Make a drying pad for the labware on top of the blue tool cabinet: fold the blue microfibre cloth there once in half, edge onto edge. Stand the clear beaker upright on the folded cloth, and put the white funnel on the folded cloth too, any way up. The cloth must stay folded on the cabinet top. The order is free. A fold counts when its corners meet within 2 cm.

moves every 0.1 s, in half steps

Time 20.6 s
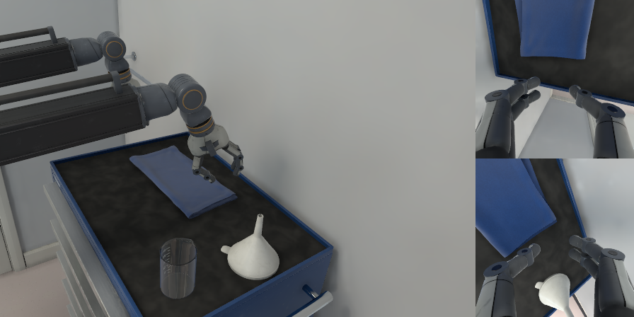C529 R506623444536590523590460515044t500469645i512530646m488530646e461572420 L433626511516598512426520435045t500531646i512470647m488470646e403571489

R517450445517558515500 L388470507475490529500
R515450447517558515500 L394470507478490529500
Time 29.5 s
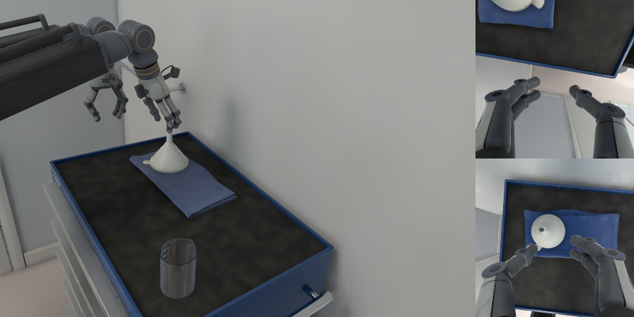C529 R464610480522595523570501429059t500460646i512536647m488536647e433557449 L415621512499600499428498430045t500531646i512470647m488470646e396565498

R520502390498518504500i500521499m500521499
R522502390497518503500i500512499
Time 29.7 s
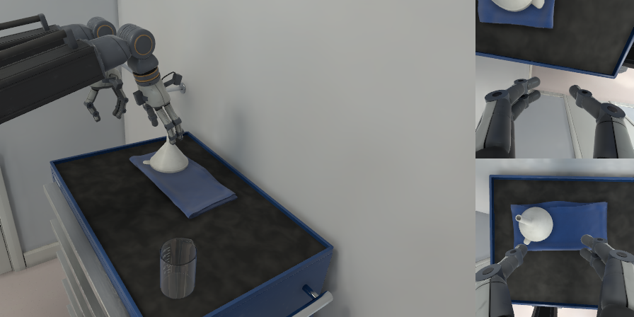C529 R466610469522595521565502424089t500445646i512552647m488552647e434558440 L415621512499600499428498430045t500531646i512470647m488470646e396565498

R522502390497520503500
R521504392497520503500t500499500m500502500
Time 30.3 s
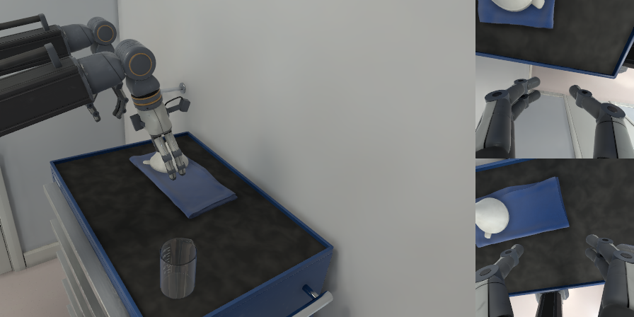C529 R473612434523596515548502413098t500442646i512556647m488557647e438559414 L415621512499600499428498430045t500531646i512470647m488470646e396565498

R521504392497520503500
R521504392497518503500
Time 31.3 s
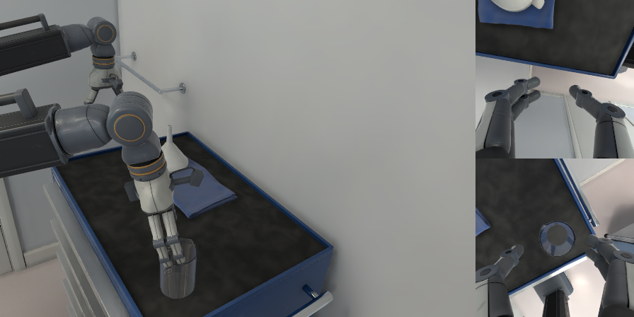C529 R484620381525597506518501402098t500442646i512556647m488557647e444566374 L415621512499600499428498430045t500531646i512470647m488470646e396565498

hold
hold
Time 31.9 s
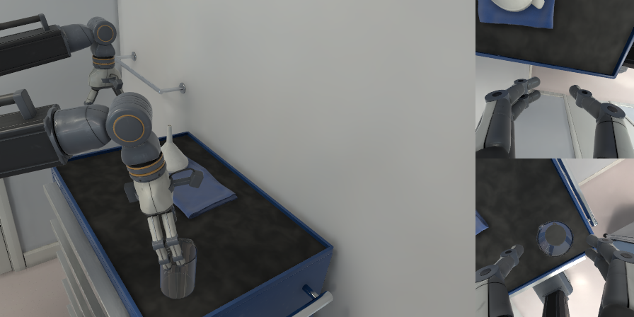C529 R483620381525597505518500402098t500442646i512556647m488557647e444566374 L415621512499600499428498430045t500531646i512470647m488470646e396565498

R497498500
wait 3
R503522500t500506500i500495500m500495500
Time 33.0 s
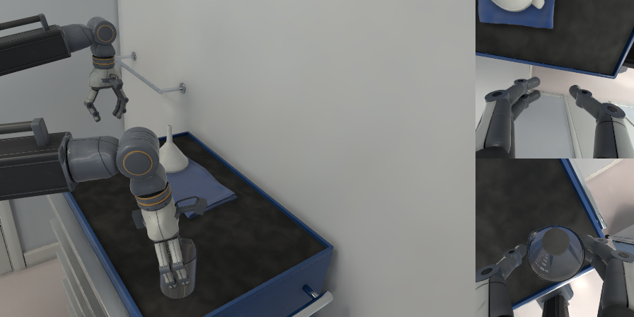C529 R486635381525597504518500402083t500448646i512548646m488548646e446578375 L415621512499600499428498430045t500531646i512470647m488470646e396565498

Rt500504500i500495500m500495500
Rt500504500i500495500m500495500
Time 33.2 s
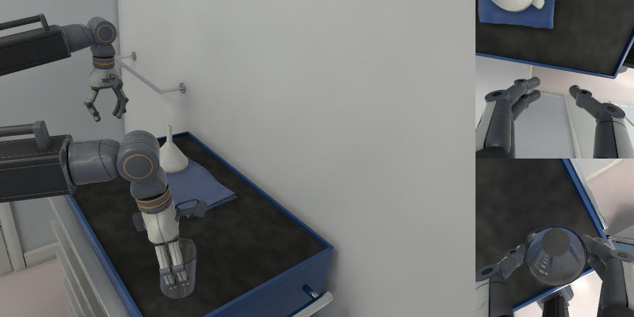C529 R486636381526597504518500402078t500450646i512545646m488545646e446579375 L415621512499600499428498430045t500531646i512470647m488470646e396565498

Rt500504500i500495500m500495500
Rt500504500i500495500m500495500
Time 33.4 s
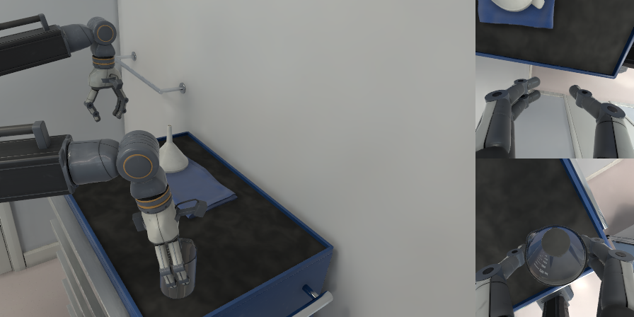C529 R486636381526597504518500402074t500452646i512543646m488543646e446579375 L415621512499600499428498430045t500531646i512470647m488470646e396565498

Ri500495500m500495500
Rt500504500i500495500m500495500
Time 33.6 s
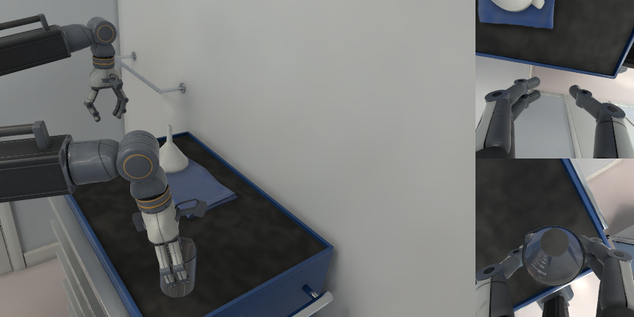C529 R486636381526597504518500402068t500454646i512539646m488540646e446579375 L415621512499600499428498430045t500531646i512470647m488470646e396565498

Rt500504500i500495500m500495500
Rt500500499i500495500m500495500
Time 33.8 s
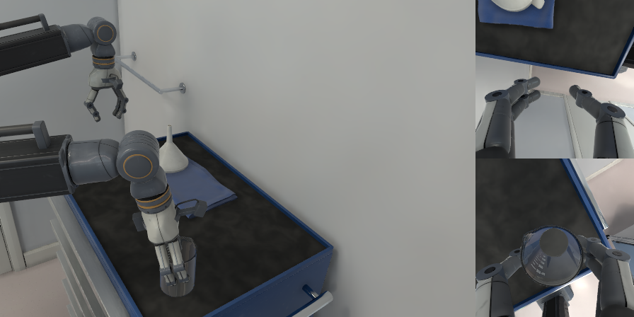C529 R486636381526597504518500402065t500455646i512537647m488538647e446579375 L415621512499600499428498430045t500531646i512470647m488470646e396565498

Rt500503500i500498500m500498500
Rt500510499i500495499m500495499
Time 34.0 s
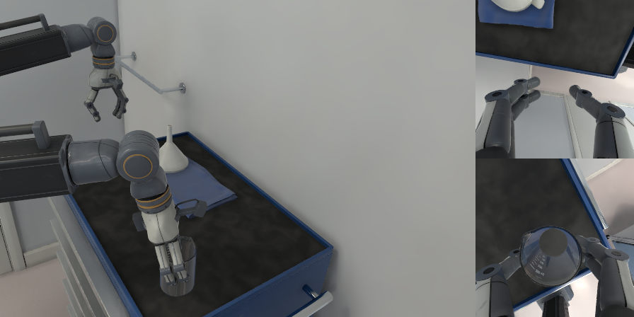C529 R486636381526597504518500402064t500455645i512536647m488537647e446579375 L415621512499600499428498430045t500531646i512470647m488470646e396565498

R499494499t500516499i500492499m500492499
R499480499i500491499m500491499
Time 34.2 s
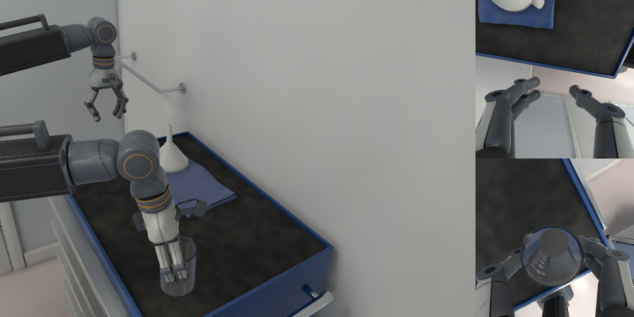C529 R486635381525597504518500402062t500457645i512537647m488537647e446579375 L415621512499600499428498430045t500531646i512470647m488470646e396565498

R499464499t500515498i500488498m500489498
R497454500m500488498
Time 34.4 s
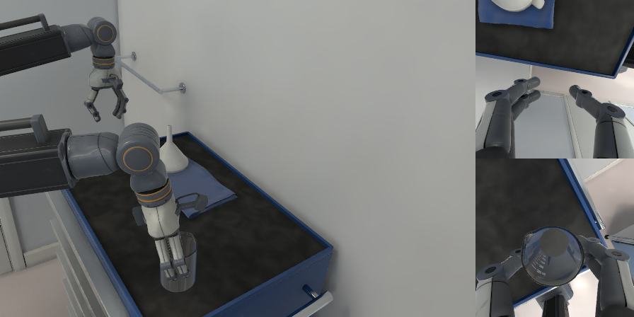C529 R486631381526597504518500402061t500458645i512537647m488536646e446576375 L415621512499600499428498430045t500531646i512470647m488470646e396565498

R497456500
R497472500m500490499
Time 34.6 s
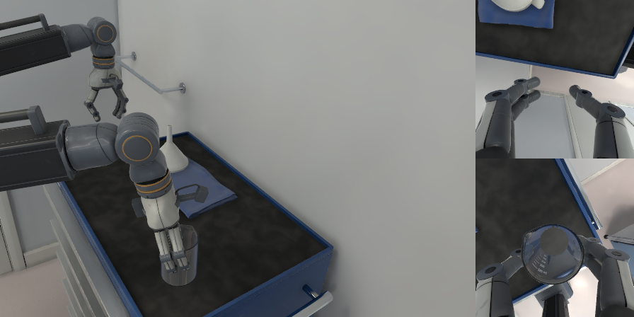C529 R486627381526597504518500402061t500458645i512537647m488536646e446573375 L415621512499600499428498430045t500531646i512470647m488470646e396565498

hold
hold
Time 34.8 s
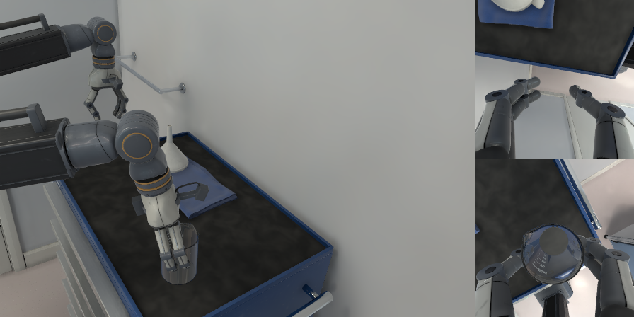C529 R486627381526597504518500402061t500458645i512537647m488536646e446572375 L415621512499600499428498430045t500531646i512470647m488470646e396565498

R499492542500492500500
R501488585500486500500
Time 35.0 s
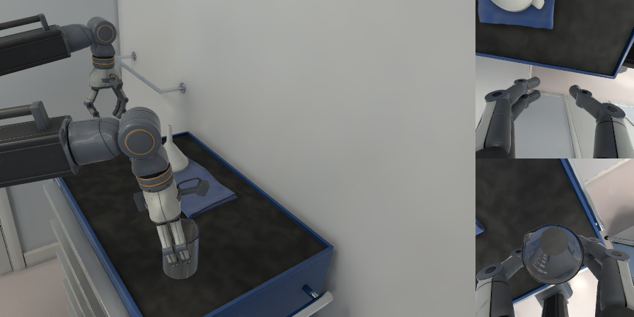C529 R486627387525597505521500402061t500458645i512537647m488536646e446572377 L415621512499600499428498430045t500531646i512470647m488470646e396565498

R500486608500482500500
R500486605500482500500
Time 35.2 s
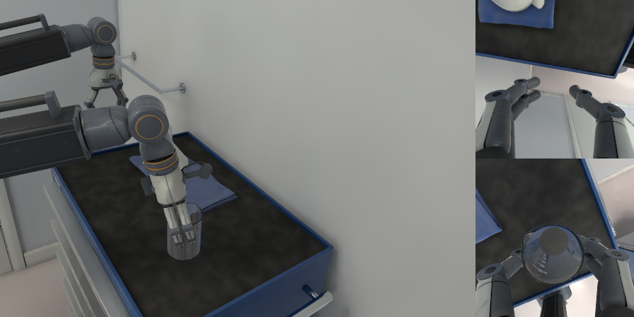C529 R487626399525597507527500404061t500458645i512537647m488536646e448571386 L415621512499600499428498430045t500531646i512470647m488470646e396565498

R500486605500482500500
R500488605500482500500
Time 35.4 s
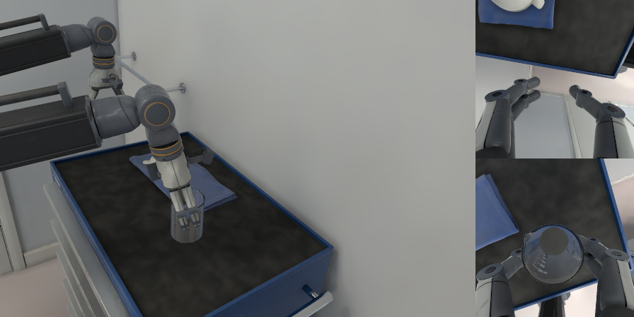C529 R487625410524597508534499406061t500458645i512537647m488536646e449570395 L415621512499600499428498430045t500531646i512470647m488470646e396565498

R500490605500482500500
R500494602503482500500
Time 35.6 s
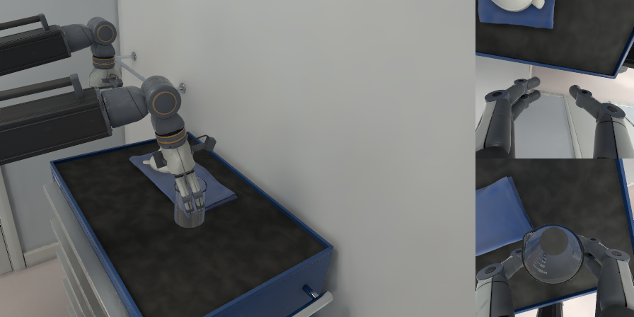C529 R488624421523597509540499408061t500458645i512537647m488536646e450569404 L415621512499600499428498430045t500531646i512470647m488470646e396565498

R500496602503484500500
R500500605501484499500
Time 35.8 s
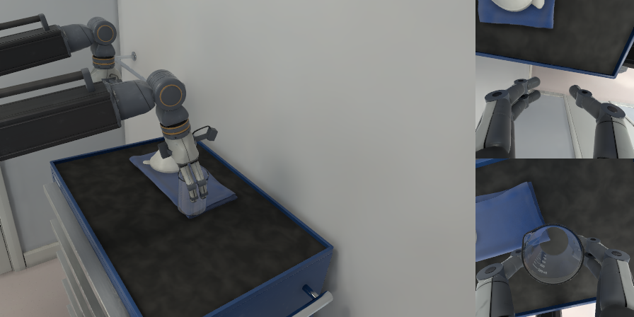C529 R488624432523597511545500411061t500458645i512537647m488536646e452569412 L415621512499600499428498430045t500531646i512470647m488470646e396565498

R500502605501484499500
R499502603501484499500
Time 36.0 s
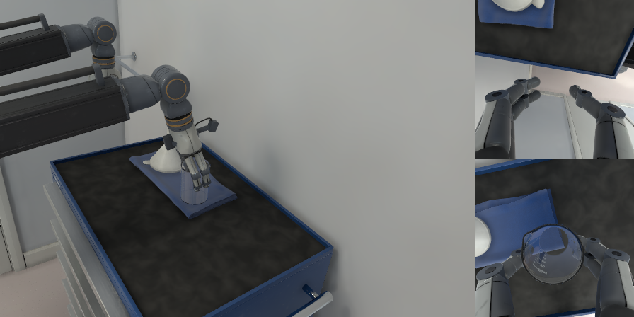C529 R488625443522597512550500413061t500458645i512537647m488536646e453569421 L415621512499600499428498430045t500531646i512470647m488470646e396565498

R499502603501486499500
R500506599501486499500
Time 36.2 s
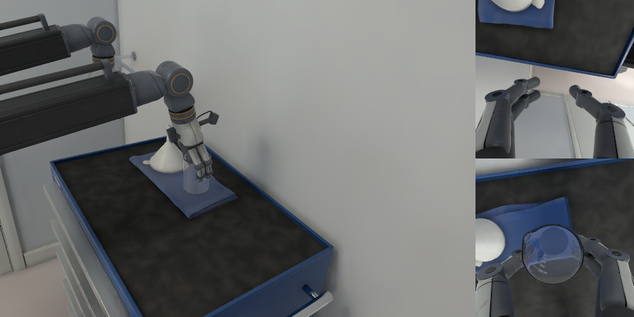C529 R488626454522597514555499416061t500458645i512537647m488536646e454569430 L415621512499600499428498430045t500531646i512470647m488470646e396565498

R501518574500490500500
R499532542500494500500
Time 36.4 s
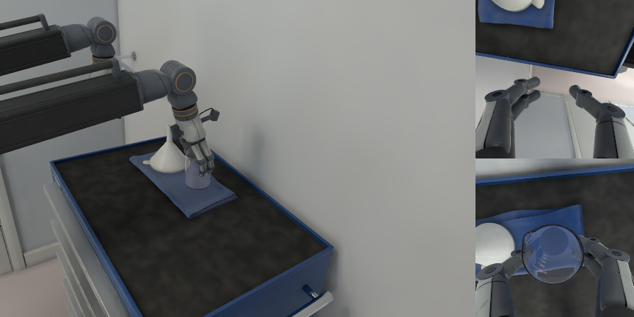C529 R489628461521597514557499418061t500458645i512537647m488536646e455571438 L415621512499600499428498430045t500531646i512470647m488470646e396565498

R500534517
R498526504
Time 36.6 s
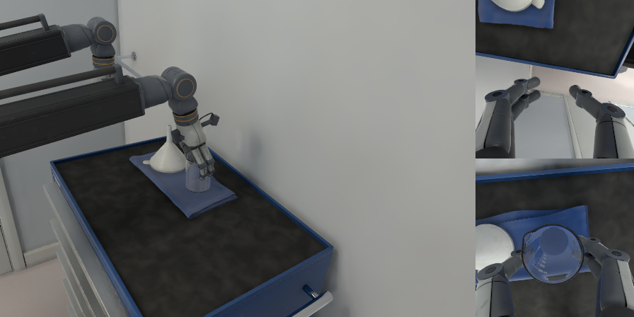C529 R489632463521597514558499418061t500458645i512537647m488536646e455574440 L415621512499600499428498430045t500531646i512470647m488470646e396565498

R499512499
hold
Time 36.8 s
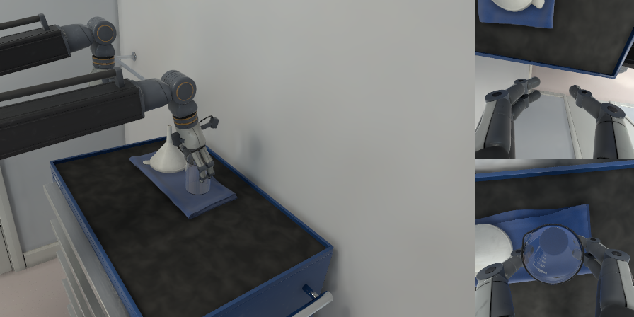C529 R489633463521597514558499418061t500458645i512537647m488536646e455576440 L415621512499600499428498430045t500531646i512470647m488470646e396565498

hold
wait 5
R499494496t500507499i500494499m500495499
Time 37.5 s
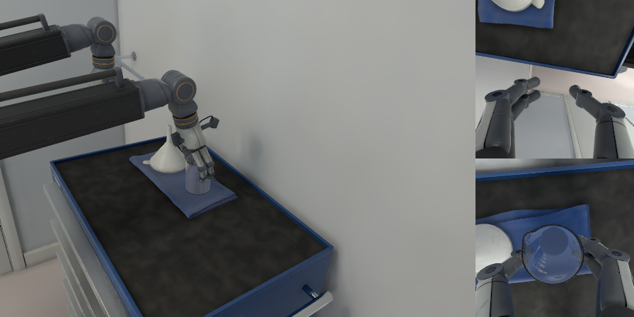C529 R489633463521597514558499418061t500458645i512537647m488536646e455576440 L415621512499600499428498430045t500531646i512470647m488470646e396565498

R497490497t500501500i500499500m500499500
R497488497t500499500i500502500m500502500
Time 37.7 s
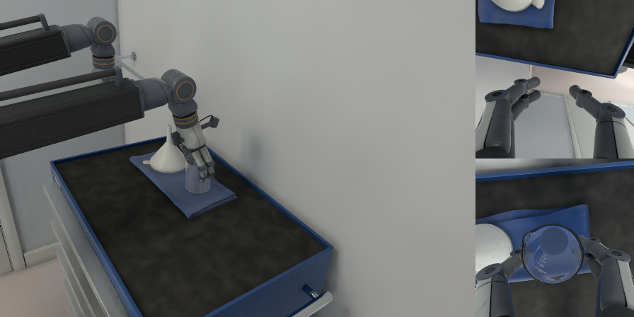C529 R489633462521597514558499418063t500456645i512538647m488536647e455576440 L415621512499600499428498430045t500531646i512470647m488470646e396565498

R496484498t500498500i500503500m500503500
R493468496t500497500i500504500m500504500
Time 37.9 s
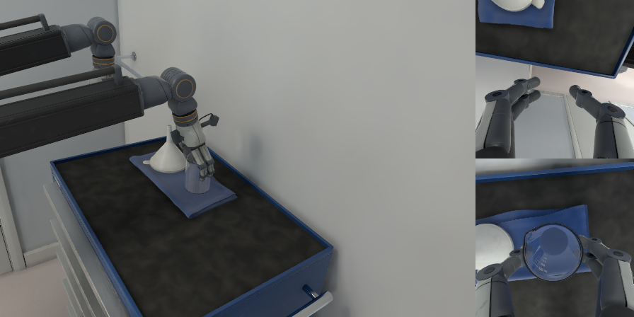C529 R489631462521597514558499418066t500455645i512539647m488538646e455575440 L415621512499600499428498430045t500531646i512470647m488470646e396565498

R490446493t500492500i500509500m500510500
R481430485t500488500i500514500m500515500
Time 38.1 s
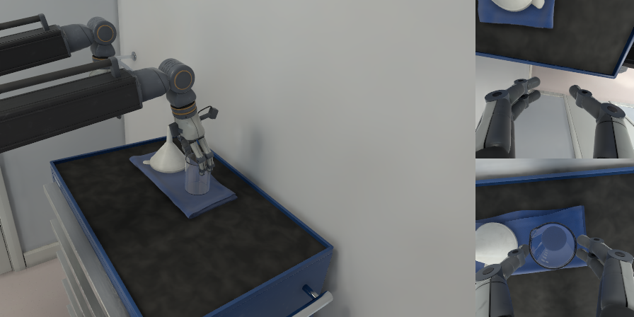C529 R488625462521597514558499418076t500451645i512545647m488544647e454570439 L415621512499600499428498430045t500531646i512470647m488470646e396565498

R469426477t500492500
R446436461
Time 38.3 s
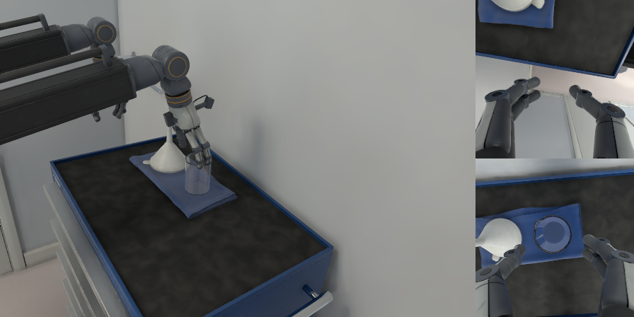C529 R484617459522597515558499418090t500445645i512552647m488552647e451564437 L415621512499600499428498430045t500531646i512470647m488470646e396565498

R423450446500498503500
R412458437
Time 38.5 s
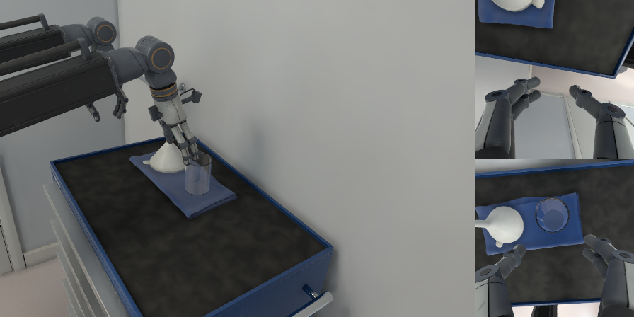C529 R475613453521597515558500419091t500445645i512553647m488553647e444560432 L415621512499600499428498430045t500531646i512470647m488470646e396565498

R418462440499500501500
R447476462
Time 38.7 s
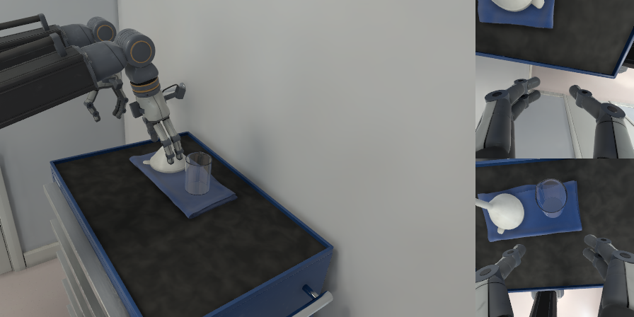C529 R467609447521597514558500419091t500445645i512554647m488553647e436557425 L415621512499600499428498430045t500531646i512470647m488470646e396565498

hold
R499498499
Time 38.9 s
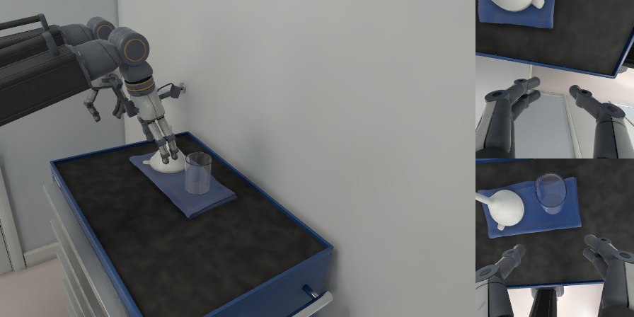C529 R466609446521597514558500419091t500445645i512554647m488553647e434556424 L415621512499600499428498430045t500531646i512470647m488470646e396565498

hold
hold
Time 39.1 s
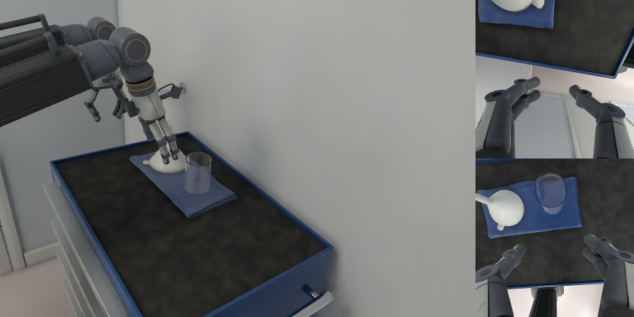C529 R466609446520597514558500419091t500445645i512554647m488553647e434556424 L415621512499600499428498430045t500531646i512470647m488470646e396565498

hold
hold
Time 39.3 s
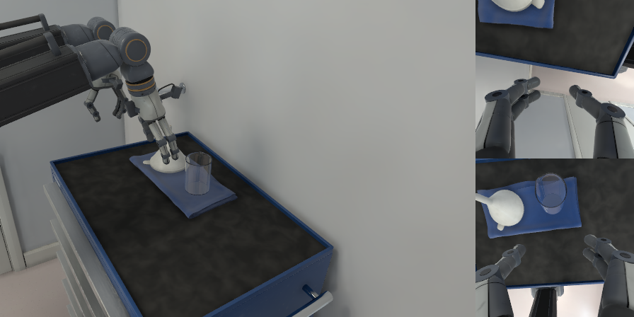C529 R466609446520597514558500419091t500445645i512554647m488553647e434556424 L415621512499600499428498430045t500531646i512470647m488470646e396565498

hold
hold
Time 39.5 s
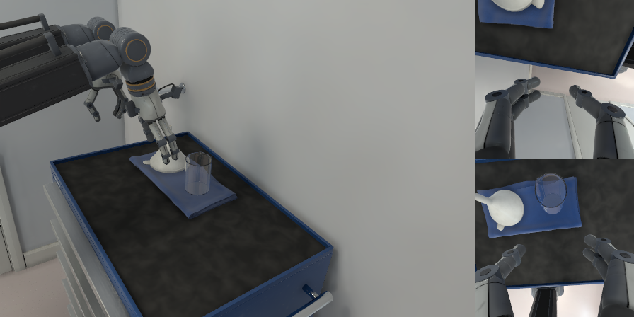C529 R466609446520597514558500419091t500445645i512554647m488553647e434556424 L415621512499600499428498430045t500531646i512470647m488470646e396565498

hold
hold
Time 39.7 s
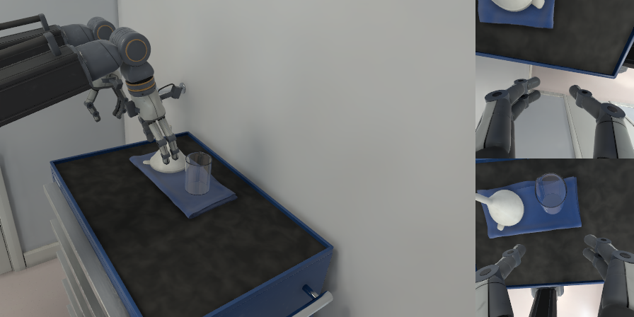C529 R466609446520597514558500419091t500445645i512554647m488553647e434556424 L415621512499600499428498430045t500531646i512470647m488470646e396565498

done
